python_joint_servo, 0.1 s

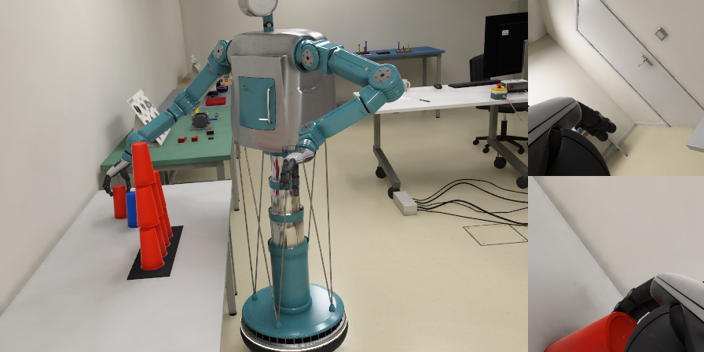R joints 18 46 -29 62 29 -34 40, 468 -514 110, 0 0 -100, 90 -43 0, 53, tips 15 10 125, 21 79 126, 4 78 126. L joints -1 79 -42 125 -25 -66 112, 401 435 293, 45 21 -87, -78 -37 -50, 96, tips 15 12 123, 21 -106 124, 4 -106 125. Torso joints 453. Base. Camera 1474 1516 826, -64 -71 -30, -72 69 -7
right.servo_j([0.320, 0.808, -0.508, 1.086, 0.509, -0.602, 0.691])
right.gripper.move(0.053)
right.move_thumb(0.015, 0.010, 0.125)
right.move_index(0.021, 0.079, 0.126)
right.move_middle(0.004, 0.078, 0.126)
left.servo_j([-0.023, 1.378, -0.735, 2.176, -0.436, -1.148, 1.947])
left.gripper.move(0.096)
left.move_thumb(0.015, 0.012, 0.123)
left.move_index(0.021, -0.106, 0.124)
left.move_middle(0.004, -0.106, 0.125)
torso.move(0.453)
base.move(0.000, 0.000, 0.000)

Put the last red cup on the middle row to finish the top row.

right.gripper.move(0.037)
right.move_thumb(0.015, 0.016, 0.125)
right.move_index(0.021, 0.077, 0.126)
right.move_middle(0.004, 0.076, 0.126)
